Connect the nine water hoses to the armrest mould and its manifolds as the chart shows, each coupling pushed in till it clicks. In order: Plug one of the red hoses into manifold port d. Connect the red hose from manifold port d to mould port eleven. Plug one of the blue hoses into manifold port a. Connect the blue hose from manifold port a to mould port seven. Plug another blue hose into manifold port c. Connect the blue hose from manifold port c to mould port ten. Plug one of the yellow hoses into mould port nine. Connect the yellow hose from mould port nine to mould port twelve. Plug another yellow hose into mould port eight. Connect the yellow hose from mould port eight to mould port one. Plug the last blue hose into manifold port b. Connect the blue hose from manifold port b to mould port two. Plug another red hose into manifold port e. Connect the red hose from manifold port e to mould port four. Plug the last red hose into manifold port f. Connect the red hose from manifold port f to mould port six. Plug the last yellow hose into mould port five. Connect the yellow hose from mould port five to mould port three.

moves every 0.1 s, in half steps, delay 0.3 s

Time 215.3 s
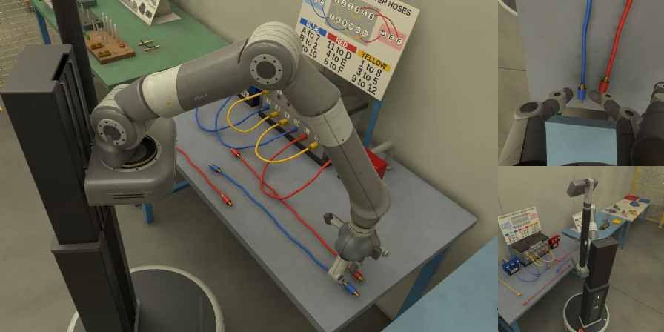C542 R578743414502600496575501566028t500473676i530624657m500525678r470624657e515598431

R503508499t500503500m500496500
R504518501t500505499i500499501m500492498r500499500
R504530501500502500500t500502500i500500499m500497500r500500499
R504534501t500507498i500499501m500490497r500499501
R502530501t500500501i500501499m500502501r500502499
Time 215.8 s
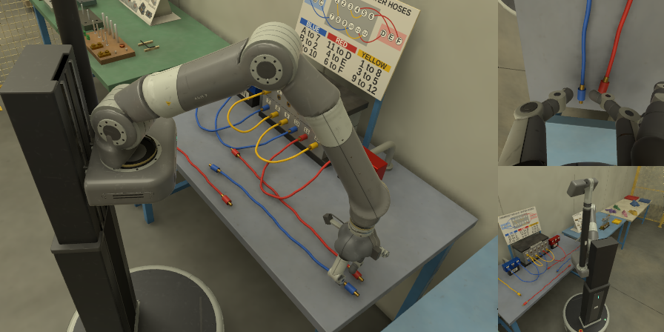C542 R578744414502600496575501566025t500475676i530624657m500523678r470624657e516599431

R500522500500500500500
R498516499
R500510500i500502498
Rt500499500
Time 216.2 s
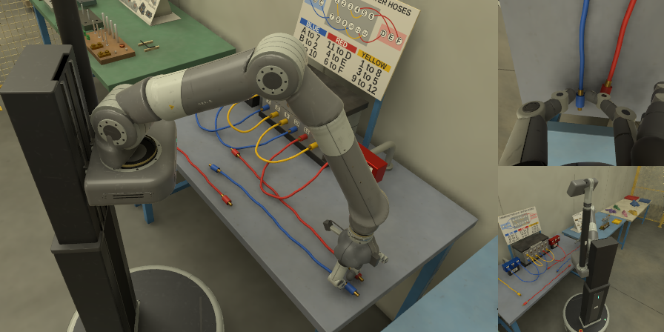C542 R579751414501600496576501565016t500478675i530625657m500518677r470625657e519604431

hold
hold
Rt500505500i500502498m500496500
R499504502499500502500
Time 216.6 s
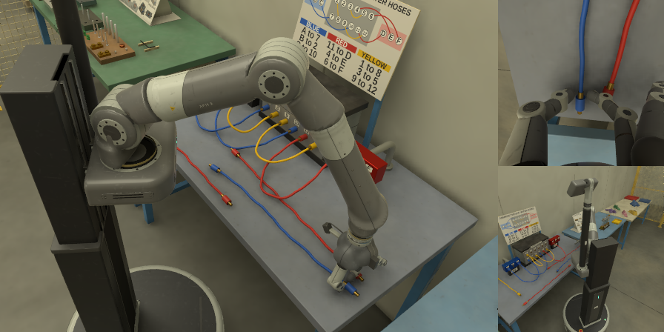C542 R579752414501600496576502565021t500477676i530623659m500521678r470624658e520605430

R499504502497500505500t500505500m500495500
R501506503496500507500t500505500m500496500
R500506500494500506500t500505500m500496501
R498506499494500506500t500505500m500497501
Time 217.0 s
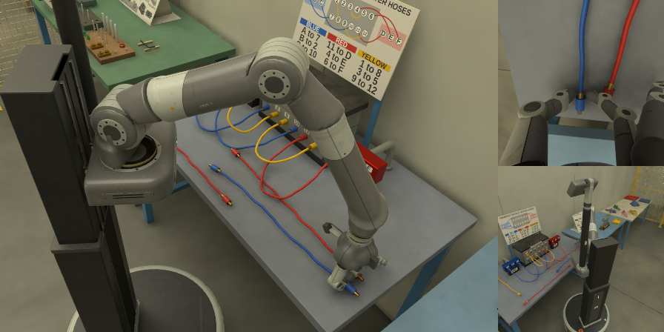C542 R579752414500600495576503565015t500480676i530622660m500518678r470624658e520605432

R498506499497500505500t500505498i500502498m500494498
Rt500515493i500499500m500479490r500497502
R497508498t500524487i500496503m500466480r500493505
Rt500528485i500493505m500461477r500491507
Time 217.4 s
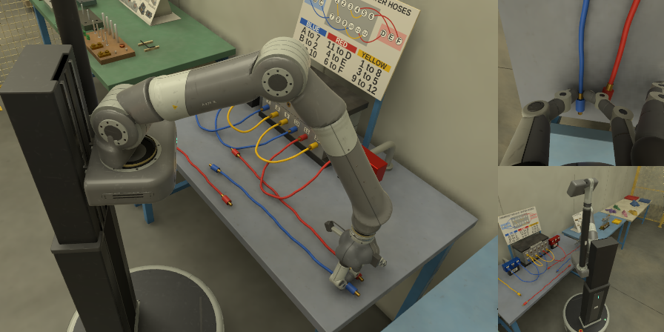C542 R579752415497600492576508565008t500483677i530622660m500514678r470624658e521607435

Ri500494504r500493505
Ri500497502r500497502
Ri500499500r500499500
Rr500501499
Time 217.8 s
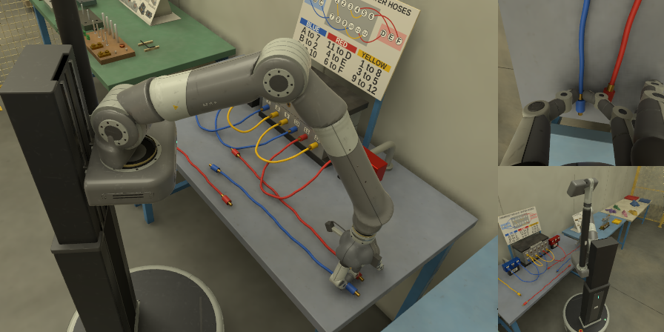C542 R579753415496600492576508565004t500485675i530611668m500512676r470611668e522607435

R498502499500500500500
R497484498503500495500
R496462495507500490500
R497430498505496492500
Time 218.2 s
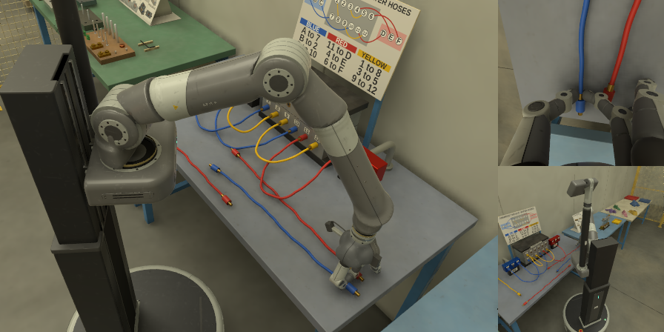C542 R579753415496600492576508565004t500485675i530606671m500512676r470604673e521607434

R495408504501490496500
R496398509496484495500
R492394512494478494500e445426529
R491392511493474493500e439426527
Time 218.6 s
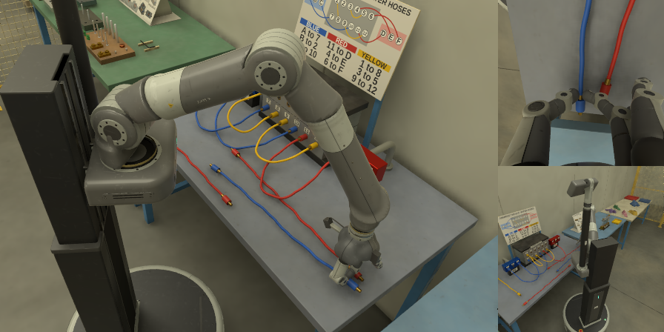C542 R578742414502600496575501567004t500485675i530603673m500512676r470603673e514595432

R491394513493472493500
R491394513493470493500
R488394514494470491500
R482396520495472492500
